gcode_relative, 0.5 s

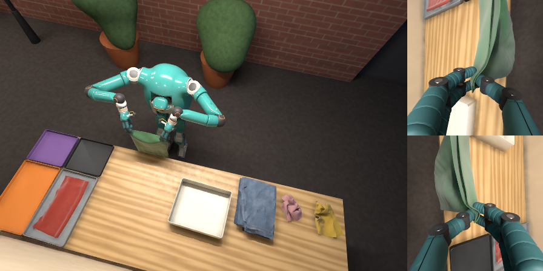R 443 -115 1112, 51 34 -79, 84 0 54, 0, tips 0 -6 147, 12 4 147, -12 5 148. L 443 119 1110, 50 -34 -79, -84 0 -54, 0, tips 0 6 147, 12 -6 147, -12 -4 147. Base. Camera 1099 491 2483, -48 -7 -87, -23 97 5

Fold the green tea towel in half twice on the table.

T1 G91 G1 X66.0 Y-1.4 Z-7.7 A-0.2 B-7.1 C0.2 S0.0
T2 G91 G1 X64.6 Y1.2 Z-7.9 A0.1 B-7.5 C-0.1 S0.0
